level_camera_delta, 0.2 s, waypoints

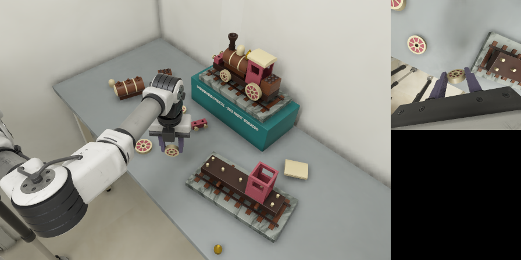R -68 702 566, 0 100 0, 100 0 -7, 40. Base. Camera 813, 0 74 67, 100 0 0

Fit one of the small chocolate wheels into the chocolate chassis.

R551487497500517500491 B500500500
